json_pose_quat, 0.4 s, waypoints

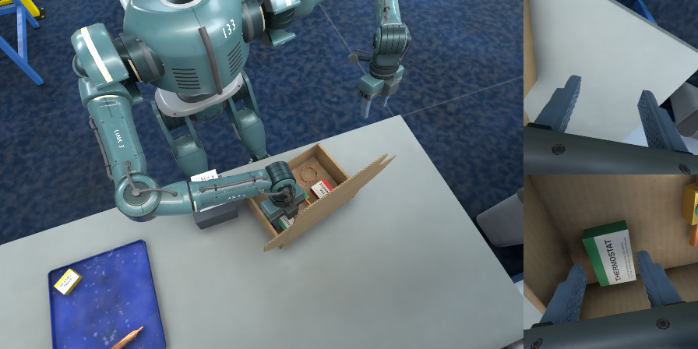R 475 23 48, 21 2 -98, -9 100 0, 54. L 347 384 179, 20 2 -98, -9 100 0, 60. Base. Camera 656 -146 876, -37 19 -91, 48 87 -1
{"right": {"position": [0.475, 0.023, 0.048], "rotation": [0.105, -0.046, 0.993, 0.007], "gripper": 0.054}, "left": {"position": [0.347, 0.384, 0.179], "rotation": [0.102, -0.045, 0.994, 0.007], "gripper": 0.060}, "base": [0.000, 0.000, 0.000]}

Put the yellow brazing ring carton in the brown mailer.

{"right": {"position": [0.454, -0.031, 0.127], "rotation": [0.102, -0.046, 0.994, 0.005]}, "left": {"position": [0.346, 0.384, 0.179]}}
